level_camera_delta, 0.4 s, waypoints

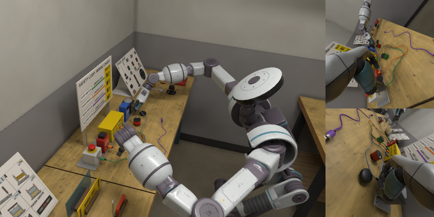R -112 1002 1563, -41 91 4, -28 -9 -96, 1, tips 25 43 133, 27 73 135, 9 56 78. L -138 888 1002, -39 91 18, -24 9 -97, 15, tips 24 -33 133, 26 -83 135, 9 -54 92. Base. Camera 1838, 4 53 85, 100 -8 0

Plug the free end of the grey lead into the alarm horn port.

R498500500500500500499t500505497i501496498m500500500 L500500500500500500501t500500500i500500500m500500500 B500500500
